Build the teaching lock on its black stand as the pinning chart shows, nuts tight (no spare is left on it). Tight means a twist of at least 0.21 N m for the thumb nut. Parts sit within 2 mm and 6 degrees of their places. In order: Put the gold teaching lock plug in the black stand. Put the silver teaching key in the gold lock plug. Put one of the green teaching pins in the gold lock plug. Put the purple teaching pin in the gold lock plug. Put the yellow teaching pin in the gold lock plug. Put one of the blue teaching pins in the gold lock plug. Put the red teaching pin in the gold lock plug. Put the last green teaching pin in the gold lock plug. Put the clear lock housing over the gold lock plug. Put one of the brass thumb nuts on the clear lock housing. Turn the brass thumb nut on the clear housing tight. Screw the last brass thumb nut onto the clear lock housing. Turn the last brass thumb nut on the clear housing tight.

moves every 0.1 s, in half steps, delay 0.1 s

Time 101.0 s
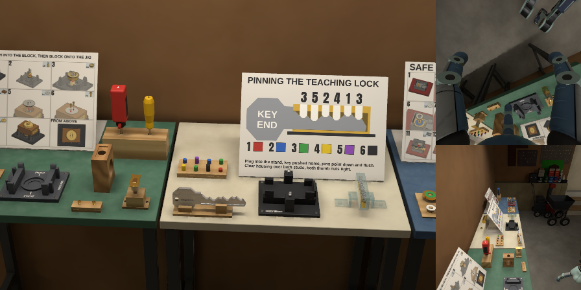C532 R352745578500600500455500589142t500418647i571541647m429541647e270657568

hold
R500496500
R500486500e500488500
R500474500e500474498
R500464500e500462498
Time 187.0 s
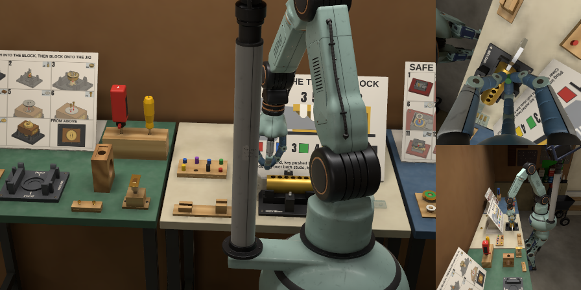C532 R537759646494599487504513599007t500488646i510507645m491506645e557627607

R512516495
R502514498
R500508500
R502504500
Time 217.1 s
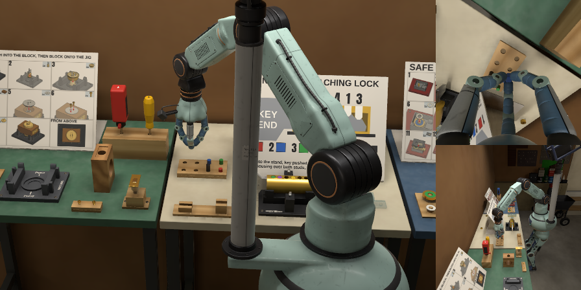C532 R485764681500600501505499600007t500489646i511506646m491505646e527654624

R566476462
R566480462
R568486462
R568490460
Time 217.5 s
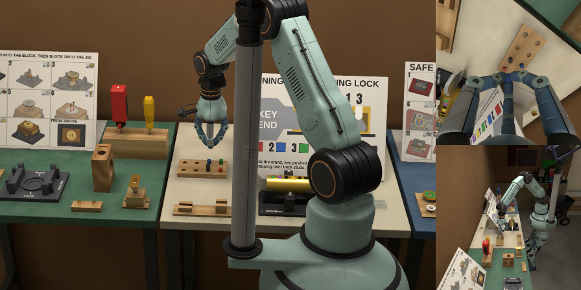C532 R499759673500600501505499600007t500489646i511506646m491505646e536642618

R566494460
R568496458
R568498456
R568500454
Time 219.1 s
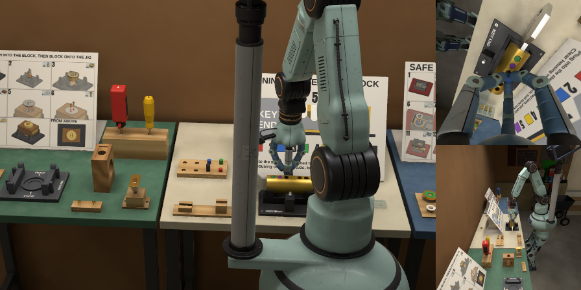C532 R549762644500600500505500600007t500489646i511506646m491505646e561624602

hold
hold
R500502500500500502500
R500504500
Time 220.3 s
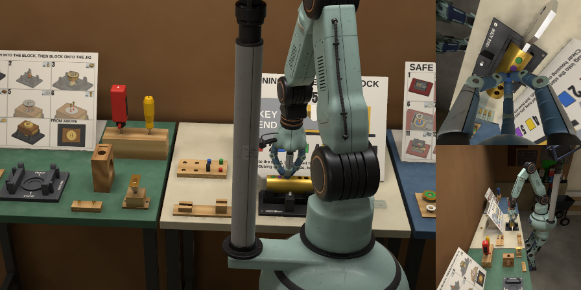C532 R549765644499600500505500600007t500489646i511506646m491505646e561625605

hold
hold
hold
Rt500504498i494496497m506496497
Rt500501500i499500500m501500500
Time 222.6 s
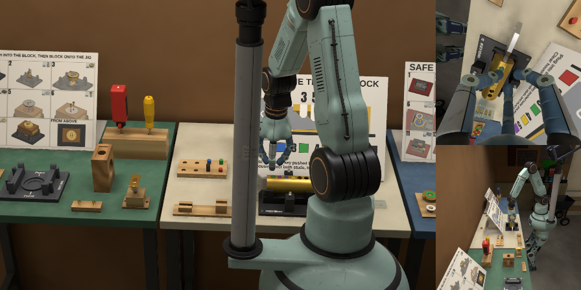C532 R538759650500600500518500598022t500481646i517509646m484509646e557625603

R416502541500524500500
R418504543500522500500
R420506546500522502500
R425514548500522502500
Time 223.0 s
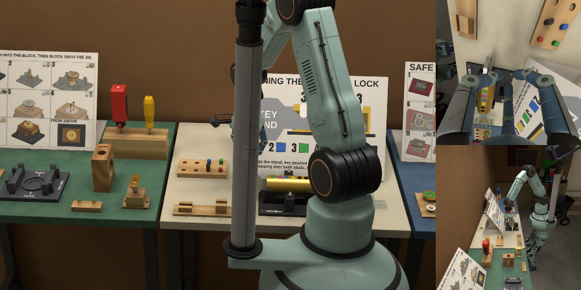C532 R520760659501600500536500593022t500481646i517509646m484509646e548630609

R433524550500520502500
R443540551500516500500
R455552549502512500500
R476558537502506502500
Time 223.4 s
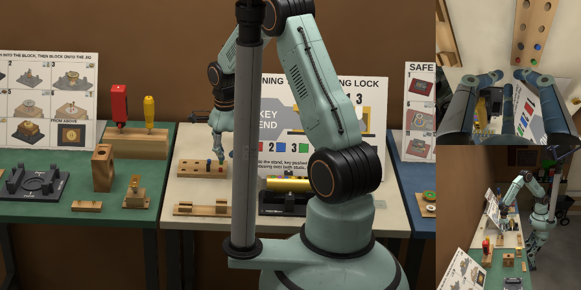C532 R506767670501600499548500588022t500481646i517509646m484509646e539640618

R495556520
R505546510
R502536504
R500524500
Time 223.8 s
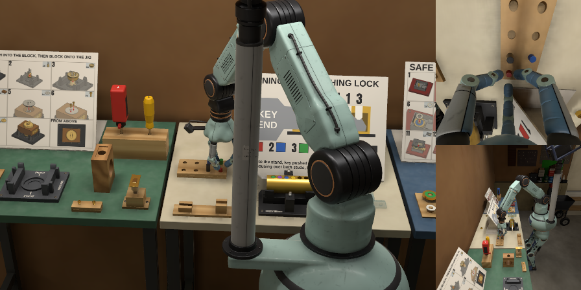C532 R504778674500600500549500587022t500481646i517509646m484509646e535649625

R500516498
R502510498
R502506500
hold
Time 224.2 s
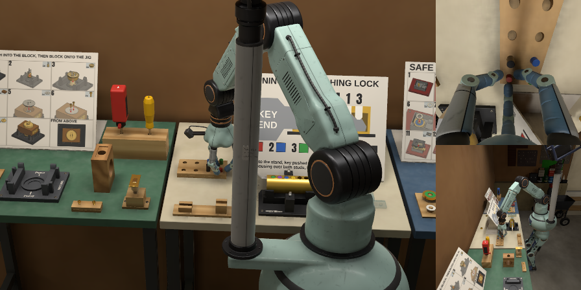C532 R504781674500600500549500587022t500481646i517509646m484509646e534652626

hold
Rt500505500i496498500m503498500
hold
R500502502m504498500
Rt500499500i496498500m504498500
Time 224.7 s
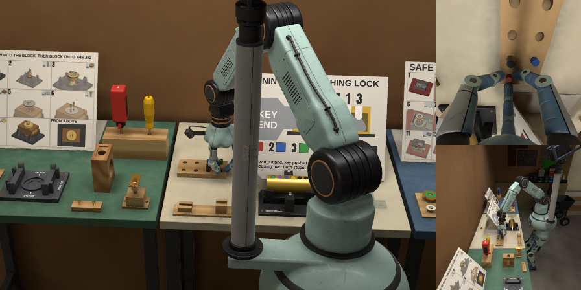C532 R504781674500600500549500587016t500485646i514508646m486508646e534652626

R502504502t500498500i496498500m504498500
hold
Rt500504499i497499498m503498498
Rt500509497i493496495m508496495
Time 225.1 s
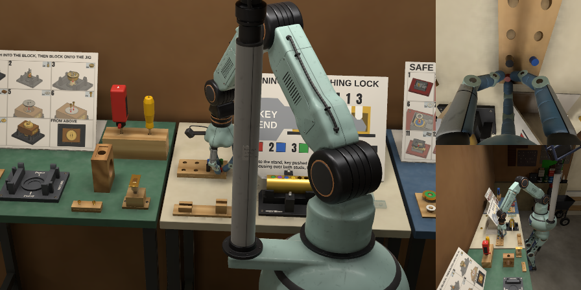C532 R505781674500600500549500587011t500484646i511506646m489506646e534652627

Rt500512495i489494492m512494492
Rm511494493
R500502500t500509496i490494494
R500500500
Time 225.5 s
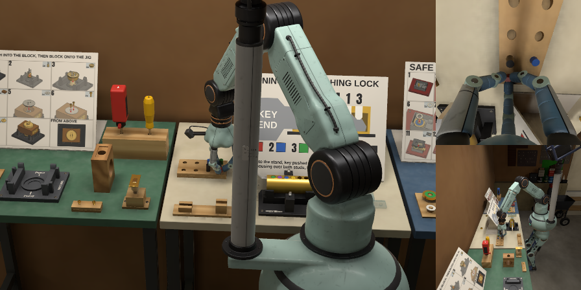C532 R505781674500600500549500587007t500487645i509506644m491506645e534652627

R500496500
R500494500
R500494500
hold
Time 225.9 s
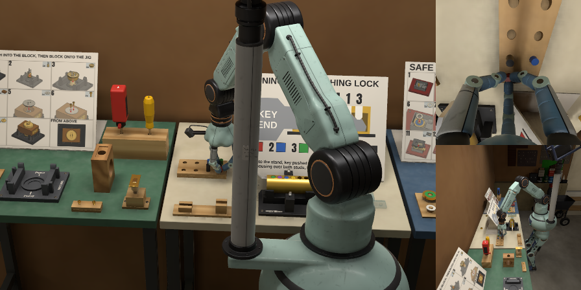C532 R505780674500600500549500587007t500488646i510506645m491506645e534651626

hold
hold
R500494500
R500486500
R500482500
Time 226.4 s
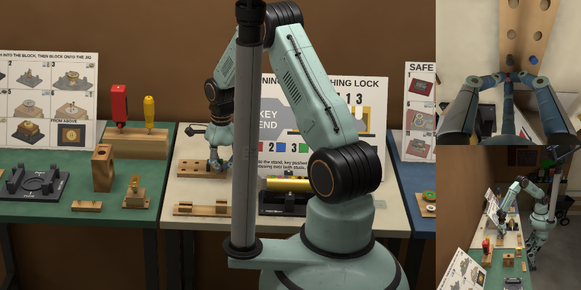C532 R505779674500600500549500587007t500488646i510506645m491506645e535651626

R500478498
R500466496
R504456492
R511450481500496500500
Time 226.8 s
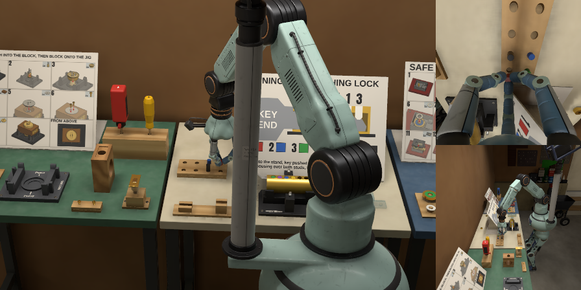C532 R505773673500600500549500587007t500488646i510506645m491506645e536647624

R518448471500492500500
R530452462500490500500
R540462458498488498500
R548472457498486498500
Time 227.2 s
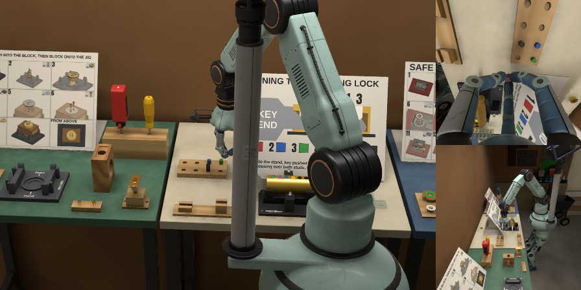C532 R510762667500600501544499590007t500488646i510506645m491506645e541638616

R554480459498484500500t500509495i490495495m510494494
R556490463500484500500
R558496467500484500500
R560498469498484498500
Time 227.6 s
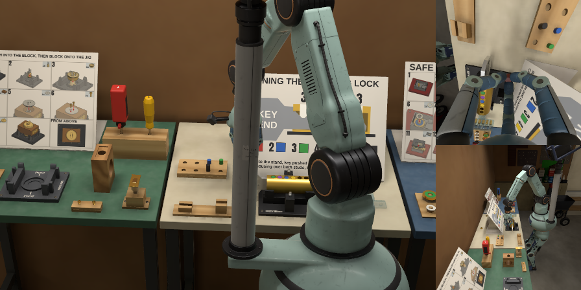C532 R521759658500600501533499594007t500488645i510506645m491506645e548630609

R564498468498484498500
R564498470500484500500
R565498472500484500500
R567498474500484498500
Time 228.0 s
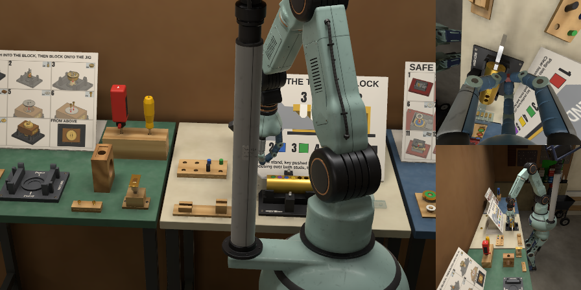C532 R535758651499600500521500598007t500488645i510506645m491506645e555626605

R565500476500484498500
R565502476498486498500
R565504480498488498500
R559508485500490500500
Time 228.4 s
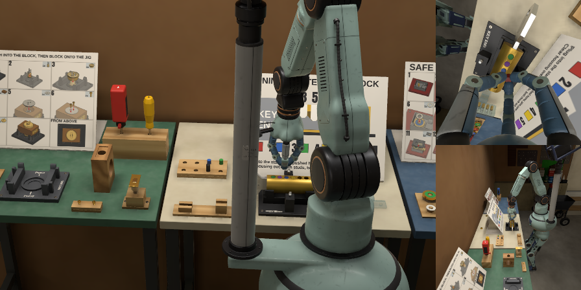C532 R550759646500600500510500599007t500488645i510506645m491506645e561623601

R545512489500492500500
R528516492
R510516497500498498500
R502512500
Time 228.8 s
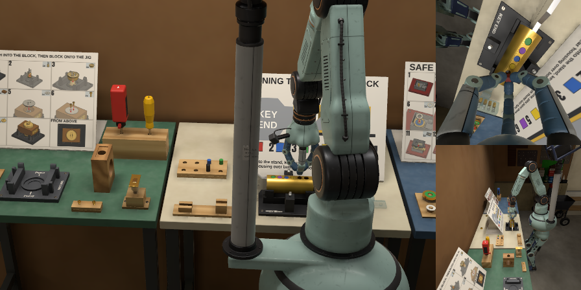C532 R558761644499600500505500600007t500488645i510506645m491506645e565623601

R502508500
hold
hold
hold
hold
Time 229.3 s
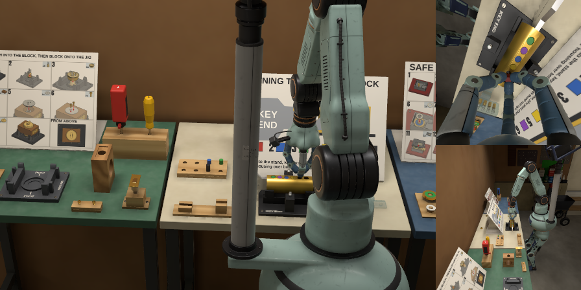C532 R558763644500600500505500600007t500488645i510506645m491506645e565624603

R500504500
R500506500
R500508500
R500510500
R500510500
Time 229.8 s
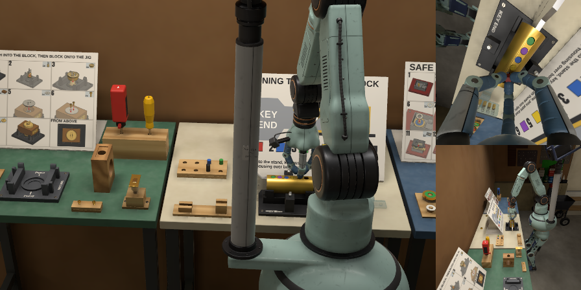C532 R558764644500600500505500600007t500488645i510506645m491506645e565624604

R500506500
R500504500
hold
hold
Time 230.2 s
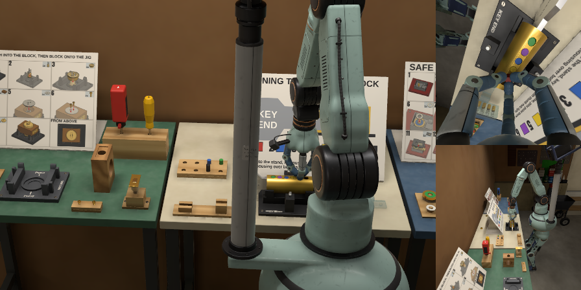C532 R558765644500600500505500600007t500488645i510506645m491506645e565625605

Ri489495494m510495494
hold
hold
Rt500504498i495497497m505497497
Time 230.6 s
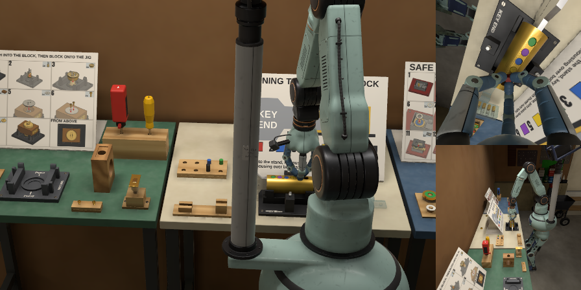C532 R558766644500600500505500600007t500488645i509507645m491507645e565625606

Rt500499500i500499500m500499500
Rt500498500i502501500m498501500
Rt500496500i503502500m497502500
hold
Rt500498500
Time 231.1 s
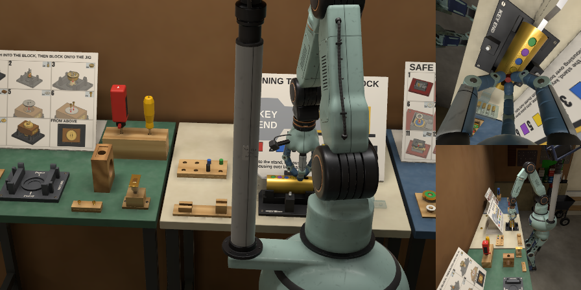C532 R558766644500600500505500600012t500486645i511507645m489507645e565625605

Rt500498501i503501501m497501501
Rt500498501i503501501m497501501
Rt500498501i503501501m497501501
R500498500
Ri502501501
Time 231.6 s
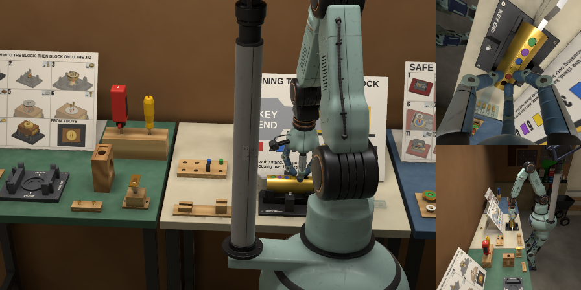C532 R558765644500600500505500600019t500482646i515509646m485509646e565625605

hold
Rt500499500
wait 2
R496490500m499500500
R490478503
R476474509
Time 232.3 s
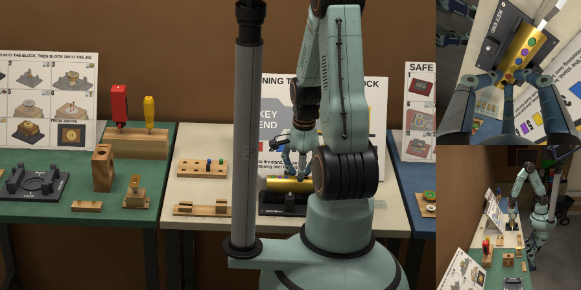C532 R558765644500600500505500600022t500481646i516510647m484509646e565625605

R463478514500500498500
R445484521500500496500
R429492526500500496500
R423498528500500496500
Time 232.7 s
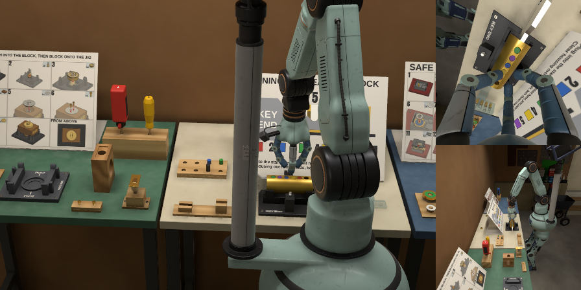C532 R550760647502600500505500600022t500481646i516510647m484509646e561624602

R425502526
R425502524500502498500
R427502524
R427502528500502498500
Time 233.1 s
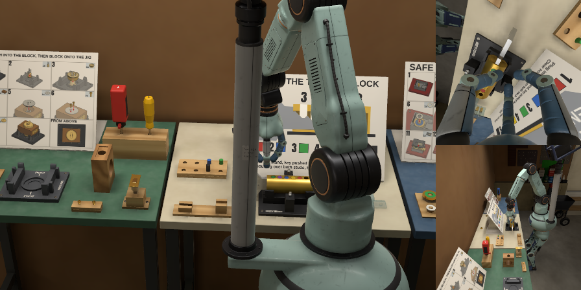C532 R534760653505600500506500600022t500481646i516510647m484509646e553627606

R430502532500504498500
R430506534502504498500
R430508540502504498500
R436512544500506496500
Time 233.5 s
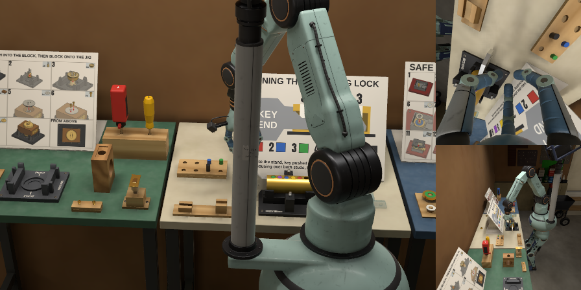C532 R518760660507600500508500600022t500481646i516510647m484509646e544633611

R441518549500506496500
R451526555502506498500
R459532558502504498500
R473540558
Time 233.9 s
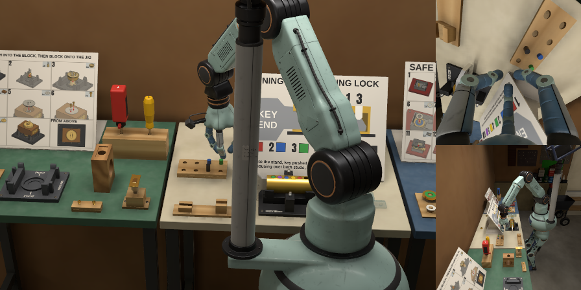C532 R505764670510599499513499599022t500481646i516510647m484509646e535642618

R487546557
R505546546
R516540531
R515532515
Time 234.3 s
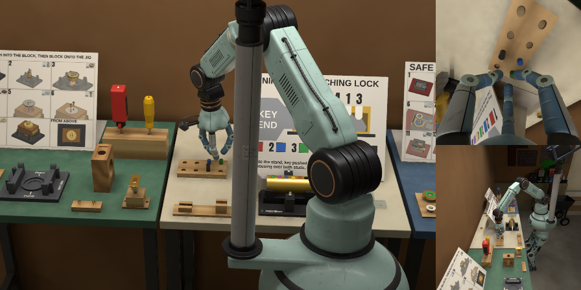C532 R502773682511599499513500599022t500481646i516510647m484509646e531654627

R508526504
R504518500
R504514500
R502510500
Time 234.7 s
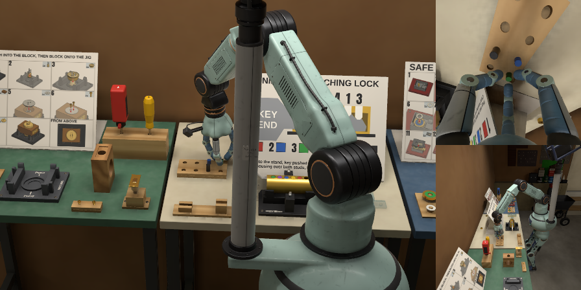C532 R504779684511599500513499599022t500481646i516510647m484509646e532658630

R500506500
R500502500
Ri501500500
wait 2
Rt500504500i497498500m503498500
R502502502
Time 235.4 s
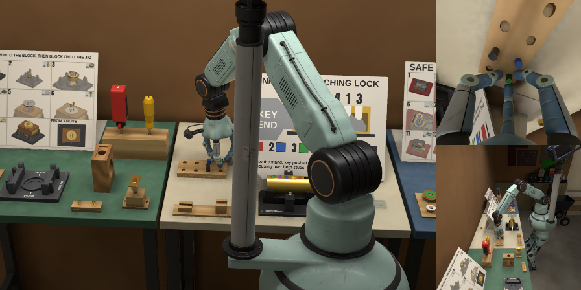C532 R505780684511599500513499599022t500481646i516510646m484509646e531659630

Rt500504500m503498500
Rt500504500i497498500m504498500
Rt500504500i497498500
Rt500504500i497498500m504498500
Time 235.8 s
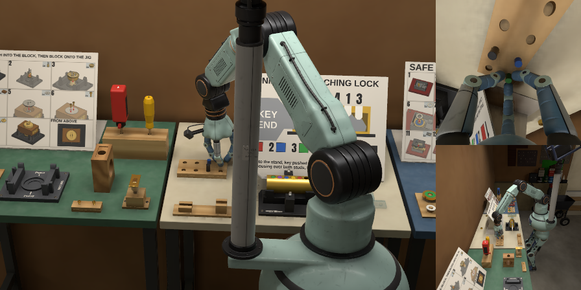C532 R505781684511599500513499599014t500486646i513508646m487508646e532659630

Rt500501500i499500500m501500500
Rt500504498i495497497m505497497
Rt500508495i490494494m510494493
Rt500510494i488493492m513492492
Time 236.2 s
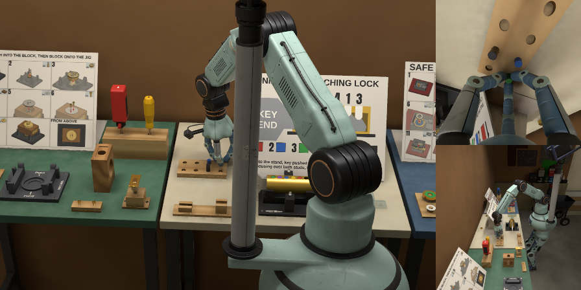C532 R505781684511599500513499599010t500488647i511507646m489507646e532659630

Rt500509495m511493493
R500496500t500508496i489494494
R500492500
R500488500
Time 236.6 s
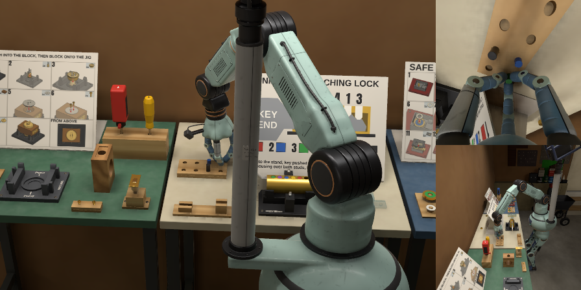C532 R505780684511599500513499599007t500489645i510506645m490506645e532659630

R500484498
R496482498
R490478497
R485472489
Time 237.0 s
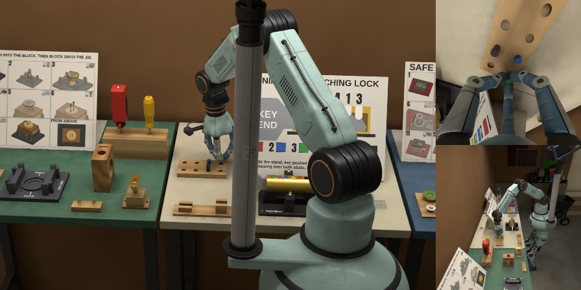C532 R505777684511599500513499599007t500489645i511506645m490506645e532657629

R483466479
R492458462
R503454452
R517456445
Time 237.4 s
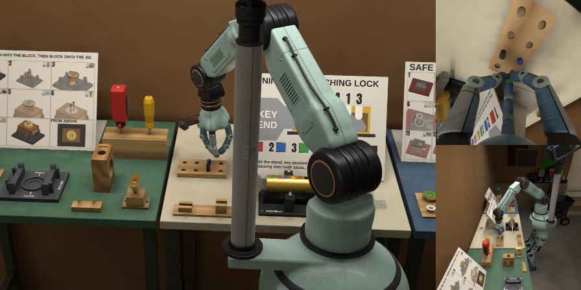C532 R502770679511599500513499599007t500489645i511506645m490506645e532651625

R529462444498498500500
R541470448498496500500
R551476451498494500500
R558482455498494500500
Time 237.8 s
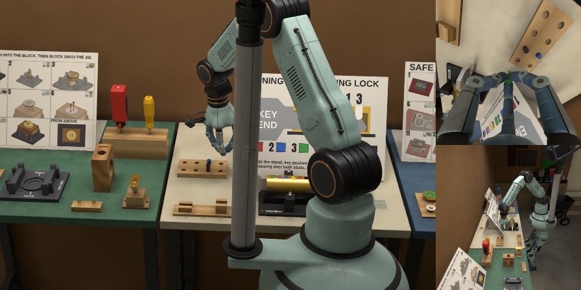C532 R508762667510599500512499599007t500489645i511506645m490506645e537639616

R560488459498496498500
R562494463498496498500
R566498464
R568498466498498500500
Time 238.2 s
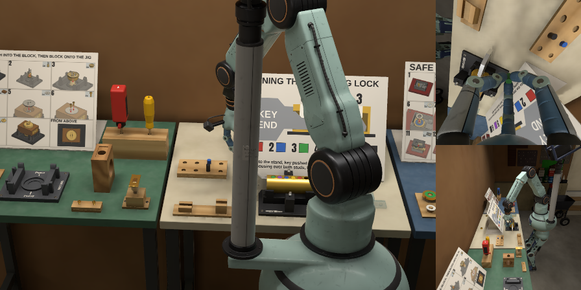C532 R521759658510599500508499600007t500489645i511506645m490506645e545631609

R568498470498498500500
R569498472500498498500
R571500474500498498500
R571500476
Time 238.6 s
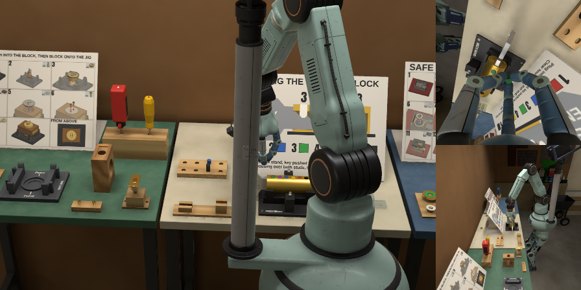C532 R536758651510599500506500600007t500489645i511506645m490506645e552626605

R573500478
R571500480500498498500
R571504482
R561506487
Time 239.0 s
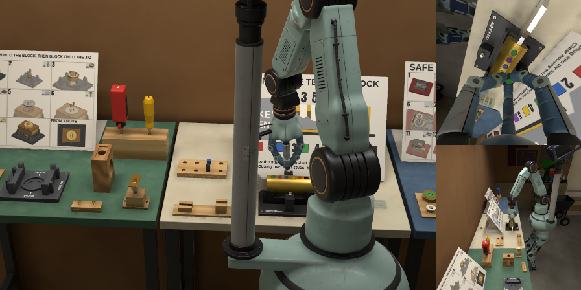C532 R551759646510599500505500600007t500489645i511506645m490506645e560623601

R549510489
R528514492
R512516497
R504512500
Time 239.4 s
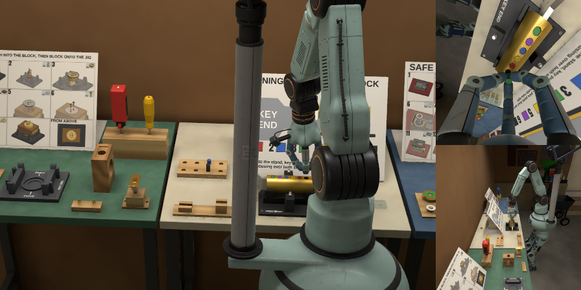C532 R562761644510599500505500600007t500489645i511506645m490506645e564623601

R502506500
hold
hold
hold
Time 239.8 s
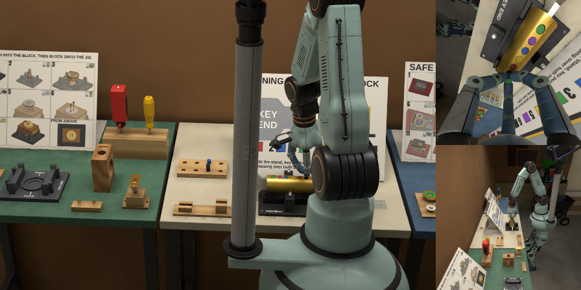C532 R562762644511599500505500600007t500489645i511506645m490506645e564624603

R500502500
R502504500
R502506500
R500508500
R500510500
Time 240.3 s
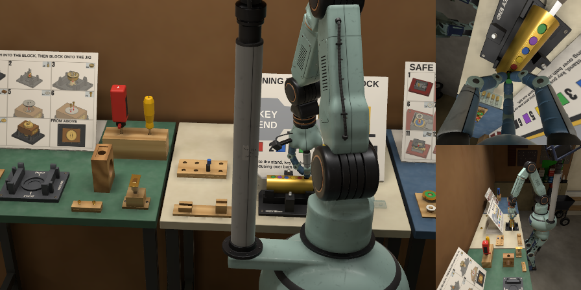C532 R563763644511599500505500600007t500489645i511506645m490506645e564624604

R500508500i488495493m510495494
R500506500
R500504498
hold
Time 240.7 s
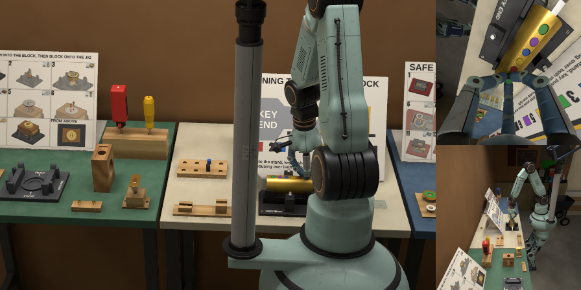C532 R563765644511599500505500600007t500489645i510506645m490506645e563625605

R500500500
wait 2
Rt500506497i491496496m508496496
Rt500502499i497498499m503498499
Rt500499500i501501500m499501500
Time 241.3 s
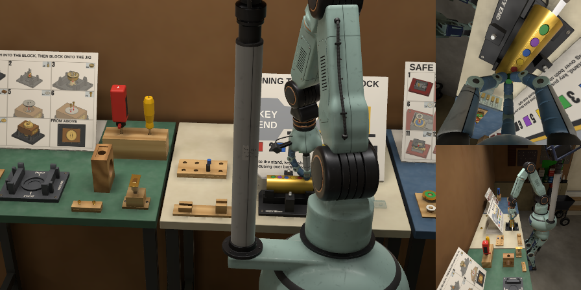C532 R563765644511599500505500600007t500489645i510506645m490506645e563625605

Rt500497500i503501500m497501500
Rt500495500i504502500m496502500
hold
Rt500496500m497502500
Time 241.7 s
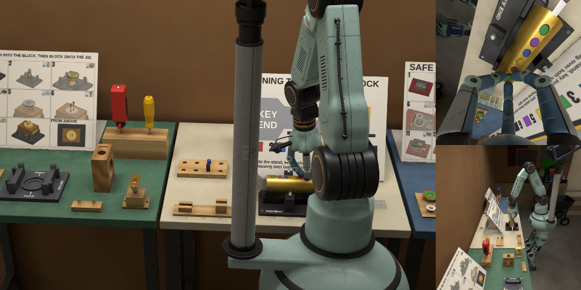C532 R563765644511599500505500600015t500485646i514508646m487508646e563625605

Rt500497500i502501500
Rt500497501i502501501m498501501
R500498500i502501501m498501501
hold
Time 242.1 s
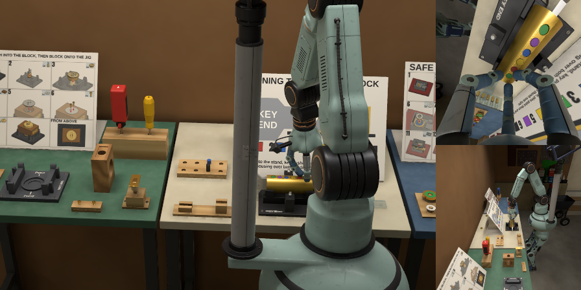C532 R563765644511599500505500600021t500481646i516509646m484509646e563625605

R500498500i501501500
Ri501501500
hold
hold
R504492500500494502500t500488500i510506500m489506500
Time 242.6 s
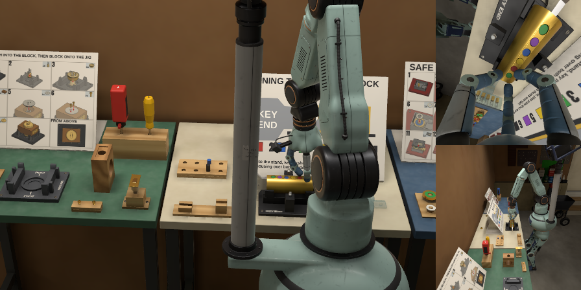C532 R563765644511599500505500600023t500480647i517510646m483510646e563625605

R506486500498484502500t500481500i516510500m483510500
R512482499498476504500i515509500
R518484501498470504500
R522488501496466502500
